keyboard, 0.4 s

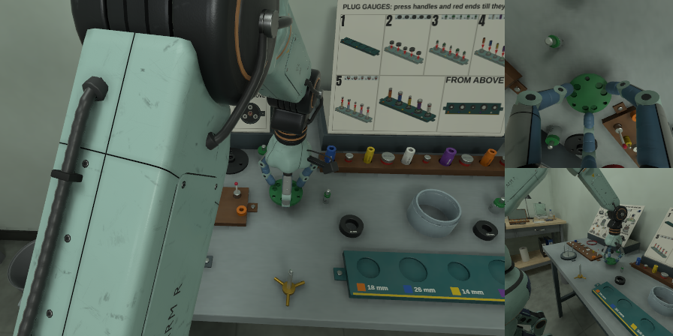R 61 548 466, 0 100 0, -91 0 -40, 58, tips 0 -35 146, 33 18 146, -33 19 146. Base. Camera 1467, -2 72 69, 100 2 0

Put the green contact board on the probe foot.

> a25 r68 s17 x15
